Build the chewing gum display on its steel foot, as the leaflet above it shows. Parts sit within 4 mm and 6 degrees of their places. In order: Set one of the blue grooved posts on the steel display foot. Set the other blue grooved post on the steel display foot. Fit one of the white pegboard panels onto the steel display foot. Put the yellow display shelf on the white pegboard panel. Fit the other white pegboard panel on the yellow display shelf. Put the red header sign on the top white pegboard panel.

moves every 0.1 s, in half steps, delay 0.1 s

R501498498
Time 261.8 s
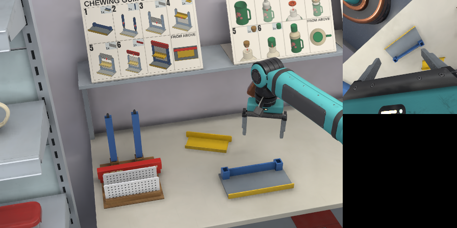C533 R567725560499600500402499520110

R489498503503500499500
R468500508507498498500
R435502518513494498500
R404506529522490497500
R382506538528488497500
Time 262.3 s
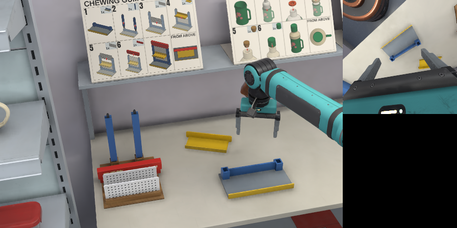C533 R560725562501600505402500518110

R370506541535486497492
R365504543539484496500
R365502543543482498487
R367500546545482498500
R368498547546482501488
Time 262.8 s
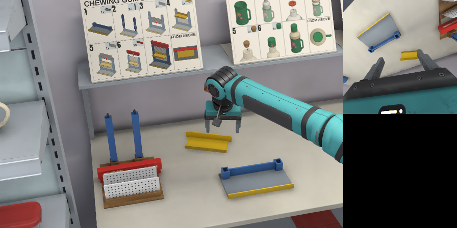C533 R531727572502595531400500507089

R368500547546482503500
R367502546546482503486
R366504548546482503500
R367504550545482504497
R369504551542482506500
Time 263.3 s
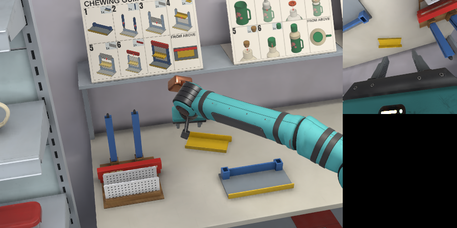C533 R502728583496580560400500494060

R369504551540482507500
R368504553538484506500
R368504555535486508500
R374506555528488505500
R386508550518492504500
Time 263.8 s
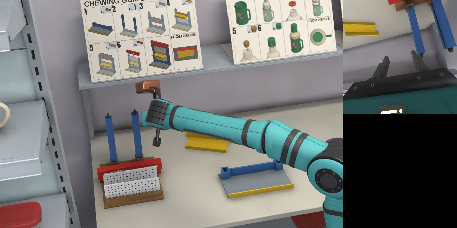C533 R473729595485560579402500482060

R410508544509496503500
R434506533506498502500
R460502518
R480498510
hold
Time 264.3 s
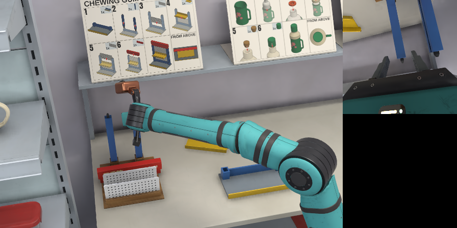C533 R457732603483555582402500479060

hold
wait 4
R503494497
hold
R504494495
hold
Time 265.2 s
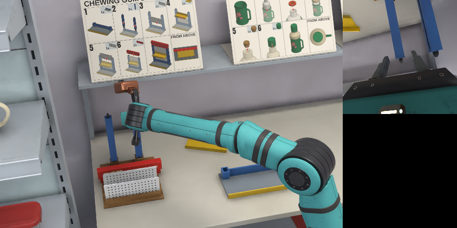C533 R456731603483555582402500479060

R501496496
hold
R500496500
R498504512
R497510527
R493520540
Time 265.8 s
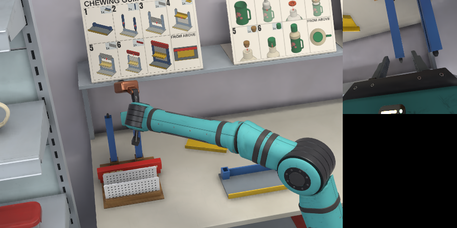C533 R456731604483554582402500479060

R491522546
R492518542
R496512532500500500473
R498506518
R499502508
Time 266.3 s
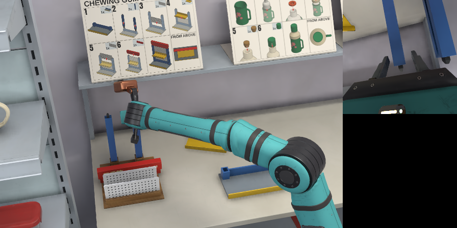C533 R454736613483555582402500479057

hold
hold
R501496496499500502467
hold
hold
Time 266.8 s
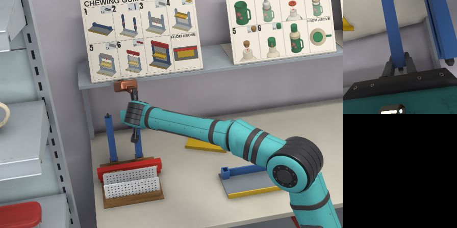C533 R454737614483555582402500479026

hold
R501492498
R503474497
R503452497
R503434497502500501500
R501430498
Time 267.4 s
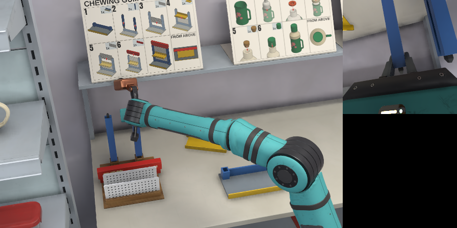C533 R454734614483555582402499479026

R501450498
hold
hold
hold
hold
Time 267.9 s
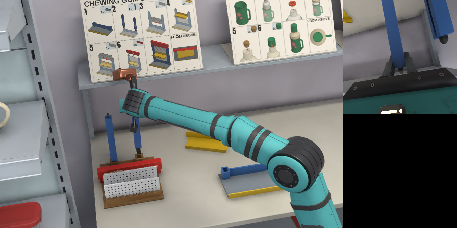C533 R454725614483555582402500479026

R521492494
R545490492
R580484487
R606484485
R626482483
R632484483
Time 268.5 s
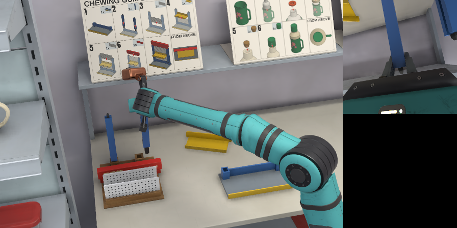C533 R465724613482554582402500479026

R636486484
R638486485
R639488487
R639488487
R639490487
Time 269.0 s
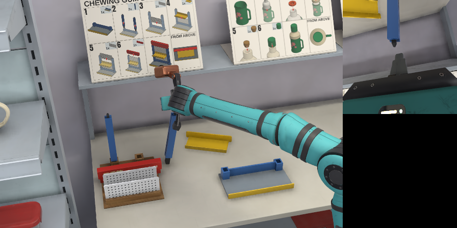C533 R494721610482554582402499479000

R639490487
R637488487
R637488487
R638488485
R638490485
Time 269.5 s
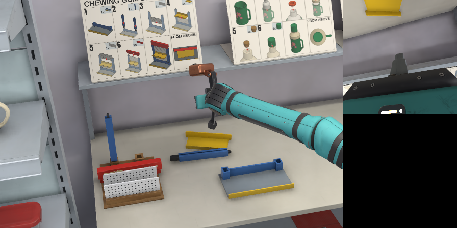C533 R524719608482554582402499479000

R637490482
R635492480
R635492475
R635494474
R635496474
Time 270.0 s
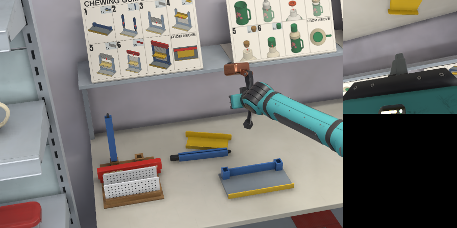C533 R554718604482554582402499479000

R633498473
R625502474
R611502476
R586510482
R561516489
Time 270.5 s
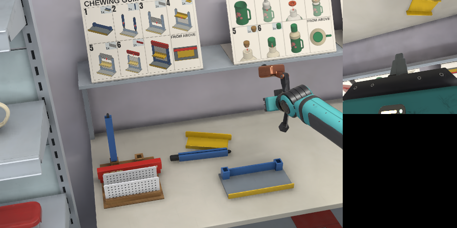C533 R581718599482554582402499479000

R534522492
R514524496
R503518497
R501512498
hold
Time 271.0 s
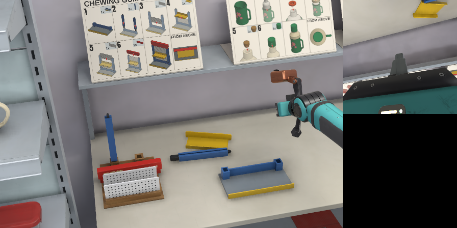C533 R589723597482554582402499479000

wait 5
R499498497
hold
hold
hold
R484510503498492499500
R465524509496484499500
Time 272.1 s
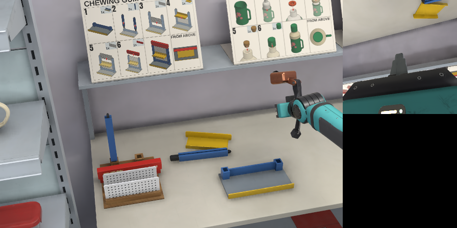C533 R589724597482555582402500479000

R446540518494472498500
R434548520494464498500
R430552519492458497500
R431552517492454497500
R434548516492452497500
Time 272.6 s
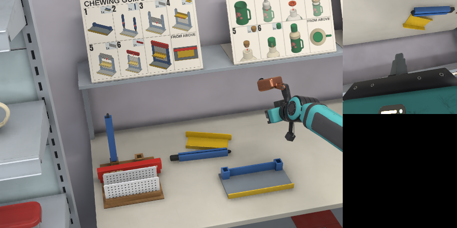C533 R577734601466559573409500457000

R435544516492452497514
R440544516493452496510
R442542514493452496519
R445540513494452494500
R445540513494454494518
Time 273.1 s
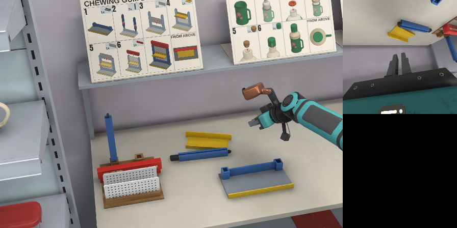C533 R563744605445564554430500429019

R447542512496454494500
R447542512496454494509
R450540511496452494500
R449540513496452492510
R447540512496454492500
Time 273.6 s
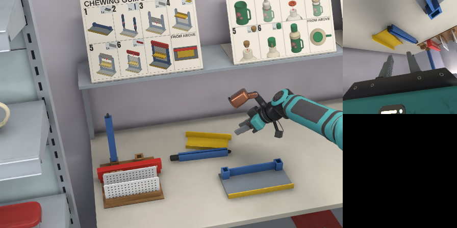C533 R552754608434569530458500409046

R447542514496454492504
R447544514496454492500
R446548518496454492500
R440552516499454491500
R437556517499456491500
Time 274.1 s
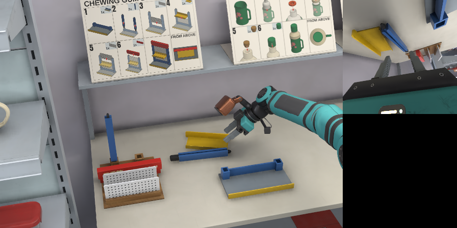C533 R540764612433574505492500400051

R434560516500464494500
R434562516499474496500
R446552511501484498500
R462538506
R478520501
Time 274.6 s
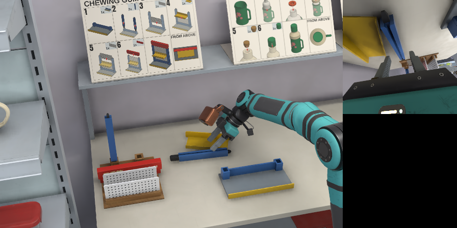C533 R526777615437577490514499401051

R490508499
hold
R499500497
hold
hold
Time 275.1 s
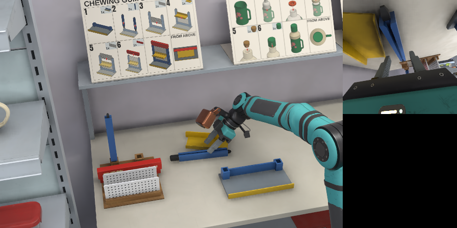C533 R524779615436577490515500401051

hold
R492508497
R482520496
R472534495
R468536494
R473530493
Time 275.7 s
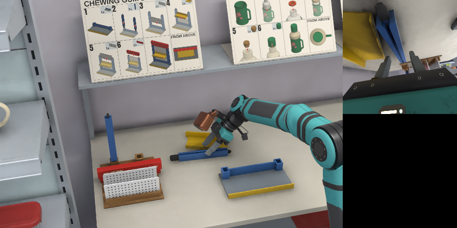C533 R521783615437577490515500401051

R481522494500500500482
R489514496
hold
hold
hold
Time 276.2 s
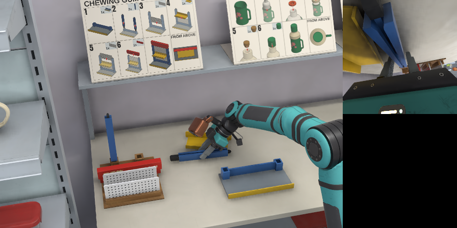C533 R517788615437577490515500401033

R501498498500500500467
hold
hold
hold
R501486498
R501464498
